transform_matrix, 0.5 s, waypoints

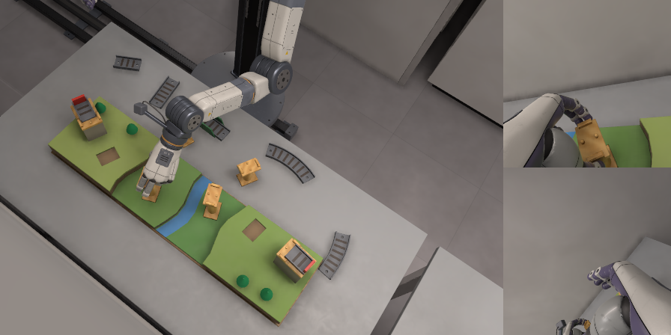R 482 -15 1173, 37 93 -3, 91 -37 -21, 96, tips 15 -12 123, 21 106 124, 4 106 125, -13 107 122, -28 104 102. L 683 317 896, 22 -23 -95, -85 -52 -7, 55, tips 15 -13 124, 24 -83 125, 6 -83 125, -10 -42 56, -22 -42 51. Base. Camera 889 782 2033, -34 -24 -91, -70 71 8
right matrix: 0.212 0.905 0.369 0.482 -0.047 -0.367 0.929 -0.015 0.976 -0.214 -0.035 1.173; gripper: 0.096; thumb: 0.015 -0.012 0.123; index: 0.021 0.106 0.124; middle: 0.004 0.106 0.125; ring: -0.013 0.107 0.122; little: -0.028 0.104 0.102
left matrix: 0.472 -0.854 0.219 0.683 -0.824 -0.515 -0.235 0.317 0.314 -0.070 -0.947 0.896; gripper: 0.055; thumb: 0.015 -0.013 0.124; index: 0.024 -0.083 0.125; middle: 0.006 -0.083 0.125; ring: -0.010 -0.042 0.056; little: -0.022 -0.042 0.051
base: 0.000 0.000 0.000

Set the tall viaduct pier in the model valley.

right matrix: 0.213 0.905 0.368 0.482 -0.047 -0.367 0.929 -0.015 0.976 -0.215 -0.035 1.173
left matrix: 0.473 -0.854 0.216 0.683 -0.824 -0.516 -0.236 0.317 0.313 -0.066 -0.947 0.894; gripper: 0.080; thumb: 0.015 0.002 0.124; index: 0.024 -0.095 0.126; middle: 0.006 -0.096 0.125; ring: -0.009 -0.039 0.059; little: -0.022 -0.042 0.054
